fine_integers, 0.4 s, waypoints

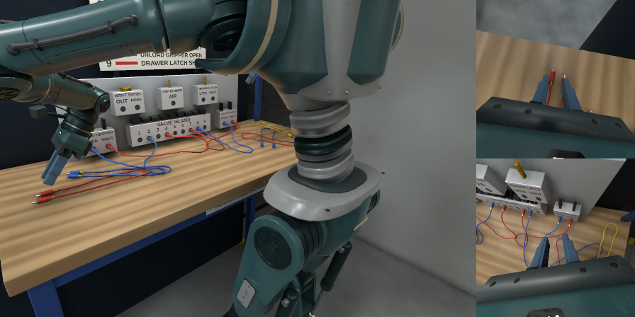R 488 -277 236, 51 24 -82, 44 -90 1, 26. L 421 441 57, 0 58 -81, 100 -5 -3, 26. Base. Camera -289 499 345, 68 -63 -38, -67 -74 3
48827,-27664,23649,-28100,-6487,-8764,2575,42066,44126,5719,-19092,-18082,-5873,2567,0,0,0

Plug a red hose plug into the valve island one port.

48825,-27678,23637,-28099,-6487,-8764,2575,41658,45585,1671,-18615,-18536,-5643,2567,5,0,-1
